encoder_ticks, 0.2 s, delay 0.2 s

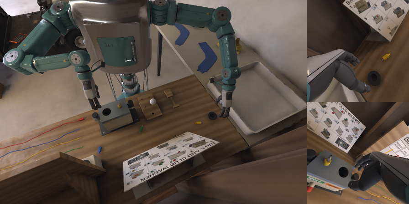R joints 78 38 -81 131 42 -92 81, 421 -100 234, 0 0 -100, 99 12 0, 46, tips 15 16 124, 24 77 125, 7 78 126. L joints 89 85 -116 80 106 -22 -14, 438 578 111, 0 0 -100, -100 -1 0, 76, tips 15 -1 125, 24 -92 126, 6 -92 125. Torso joints 369. Base. Camera 817 161 863, -51 3 -86, 6 100 0
2932,2481,1127,3534,2526,997,2967,46,15,16,124,24,77,125,7,78,126,3057,3012,723,2958,3249,1802,1891,76,15,-1,125,24,-92,126,6,-92,125,369,0,0,2048

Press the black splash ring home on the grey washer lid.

2933,2481,1128,3535,2528,996,2967,47,15,16,124,24,78,125,7,78,125,2889,3012,915,2964,3204,1782,1914,76,15,-1,125,24,-92,126,6,-92,125,368,0,0,2048
